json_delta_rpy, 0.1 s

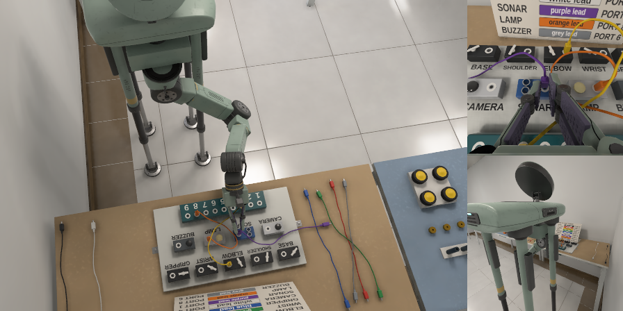R 734 151 80, 73 -5 -68, -5 -100 2, 13. Base. Camera 1059 -34 1533, -37 15 -92, 24 97 6

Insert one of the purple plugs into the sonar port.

{"arm": {"position": {"x": 0.2, "y": 0.1, "z": -3.7}, "rotation": {"roll": 0.0, "pitch": 0.2, "yaw": 0.0}, "grip": 0.00}}
